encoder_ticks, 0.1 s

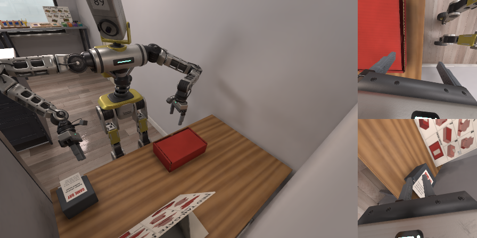R joints 22 97 -69 131 -19 -32 36, 380 -356 943, 79 8 -60, 59 -31 74, 26. L joints 58 50 -66 115 77 -90 -42, 385 172 955, -3 -16 -99, -98 20 0, 108. Torso joints 483. Base. Camera 995 -348 1567, -59 53 -61, 62 78 8
2303,3149,1260,3538,1830,1686,2457,26,2709,2622,1294,3351,2929,1028,1567,108,483,0,0,2048

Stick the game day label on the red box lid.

2350,3221,1131,3509,1548,1696,2573,26,2709,2622,1294,3352,2929,1028,1568,108,483,0,0,2048
